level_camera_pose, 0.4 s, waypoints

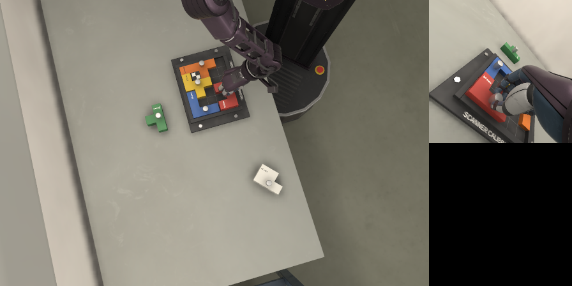R 55 1070 345, -3 100 4, -95 -1 -31, 9, tips 12 32 105, 19 55 104, 4 52 103, -7 27 57, -16 28 52. Base. Camera 1130, 0 99 16, 100 0 0
R514768336497600504405499469009t500500500i500500500m500500500r500500500l500500500 B500500500

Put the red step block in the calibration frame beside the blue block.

R514768336497600504405499469001t501520492i498490497m500492497r500499500l501500500 B500499501
